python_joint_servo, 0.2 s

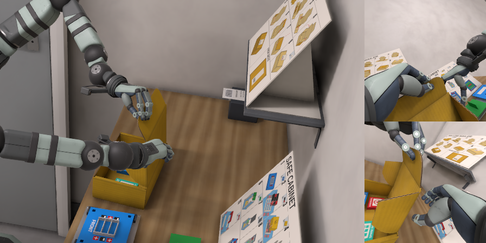R joints 116 26 46 70 -7 -30 -44, 645 -47 965, 1 50 -87, 69 62 37, 40, tips 12 13 105, 18 65 105, 3 66 105, -11 67 102. L joints 136 26 34 110 -18 32 -33, 596 9 1054, 51 -61 -60, -69 13 -71, 0, tips 15 -34 104, 18 -45 106, 4 -42 104, -10 -39 103. Torso joints 616. Base. Camera 797 -1143 1812, -7 84 -54, 98 15 10
right.servo_j([2.027, 0.455, 0.795, 1.224, -0.124, -0.526, -0.771])
right.gripper.move(0.040)
right.move_thumb(0.012, 0.013, 0.105)
right.move_index(0.018, 0.065, 0.105)
right.move_middle(0.003, 0.066, 0.105)
right.move_ring(-0.011, 0.067, 0.102)
left.servo_j([2.382, 0.461, 0.600, 1.914, -0.306, 0.550, -0.568])
left.gripper.move(0.000)
left.move_thumb(0.015, -0.034, 0.104)
left.move_index(0.018, -0.045, 0.106)
left.move_middle(0.004, -0.042, 0.104)
left.move_ring(-0.010, -0.039, 0.103)
torso.move(0.616)
base.move(0.000, 0.000, 0.000)

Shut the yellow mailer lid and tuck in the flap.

right.servo_j([2.023, 0.452, 0.797, 1.214, -0.125, -0.532, -0.769])
right.move_index(0.018, 0.066, 0.105)
right.move_middle(0.003, 0.065, 0.105)
right.move_ring(-0.011, 0.066, 0.102)
left.servo_j([2.238, 0.446, 0.543, 1.921, -0.615, 0.674, -0.888])
left.move_thumb(0.017, -0.064, 0.088)
left.move_index(0.015, -0.022, 0.095)
left.move_middle(0.003, -0.036, 0.100)
left.move_ring(-0.009, -0.034, 0.100)
